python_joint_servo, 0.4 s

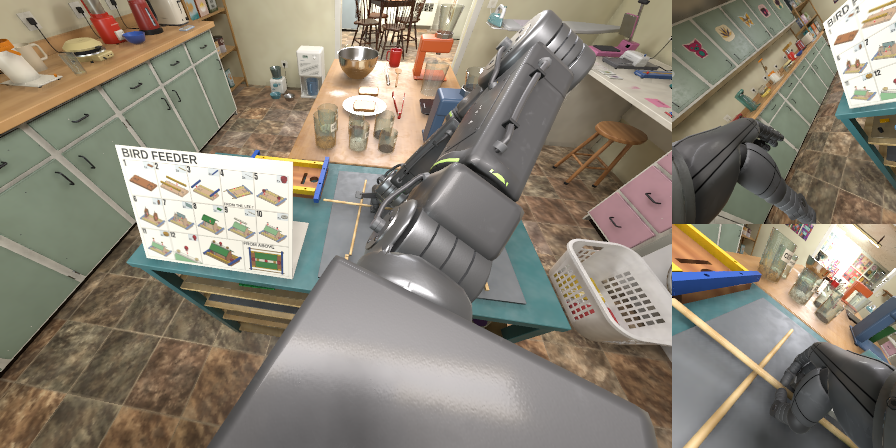R joints 22 114 -85 125 7 -42 147, 235 -554 13, 11 5 -99, 39 -92 0, 0, tips 15 29 90, 16 46 91, 6 37 54, -9 35 48, -18 34 44. L joints 92 61 -96 125 43 -55 64, 532 172 192, 25 -7 -97, -93 25 -26, 81, tips 13 10 103, 18 -89 104, 3 -90 105, -11 -90 102, -24 -88 86. Torso joints 756. Base. Head -60 52. Camera 90 -65 559, 31 -53 -79, -87 -50 0
right.servo_j([0.378, 1.994, -1.479, 2.174, 0.129, -0.725, 2.574])
right.gripper.move(0.000)
right.move_thumb(0.015, 0.029, 0.090)
right.move_index(0.016, 0.046, 0.091)
right.move_middle(0.006, 0.037, 0.054)
right.move_ring(-0.009, 0.035, 0.048)
right.move_little(-0.018, 0.034, 0.044)
left.servo_j([1.605, 1.073, -1.673, 2.174, 0.748, -0.968, 1.124])
left.gripper.move(0.081)
left.move_thumb(0.013, 0.010, 0.103)
left.move_index(0.018, -0.089, 0.104)
left.move_middle(0.003, -0.090, 0.105)
left.move_ring(-0.011, -0.090, 0.102)
left.move_little(-0.024, -0.088, 0.086)
torso.move(0.756)
base.move(0.000, 0.000, 0.000)
head.move(-1.046, 0.907)

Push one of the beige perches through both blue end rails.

right.servo_j([0.377, 1.994, -1.479, 2.174, 0.130, -0.724, 2.573])
right.gripper.move(0.008)
right.move_thumb(0.015, 0.022, 0.091)
right.move_index(0.015, 0.054, 0.091)
right.move_middle(0.006, 0.037, 0.057)
right.move_ring(-0.009, 0.035, 0.050)
right.move_little(-0.018, 0.034, 0.045)
head.move(-1.044, 0.907)
